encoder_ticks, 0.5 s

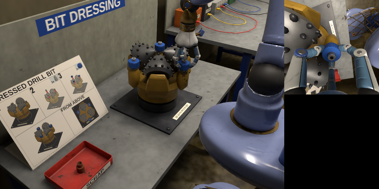R joints 90 22 78 122 -26 56 -126, 383 -137 262, 0 0 -100, -62 78 0, 41, tips 0 -29 146, 25 14 146, -25 14 146. Torso joints 517. Base. Camera 65 785 758, 41 -72 -56, -87 -49 0
3070,2295,2931,3435,1756,2686,610,41,0,-29,146,25,14,146,-25,14,146,517,0,0,2048

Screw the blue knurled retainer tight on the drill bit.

3027,2241,2857,3435,1824,2663,832,26,0,-4,134,-7,-4,127,7,-4,127,517,0,0,2048
